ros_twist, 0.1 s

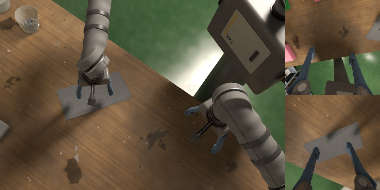R 574 -166 66, 0 0 -100, 92 -39 0, 99. L 379 170 258, 0 0 -100, 3 -100 0, 124. Camera 775 247 1261, -27 -25 -93, -85 52 11

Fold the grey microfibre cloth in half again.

right_twist: {linear: {x: -0.009, y: 0.000, z: -0.026}, angular: {x: 0.02, y: 0.01, z: 0.39}}
right_gripper: {position: 0.099}
left_twist: {linear: {x: 0.000, y: 0.000, z: 0.000}, angular: {x: 0.00, y: 0.00, z: 0.00}}
left_gripper: {position: 0.124}
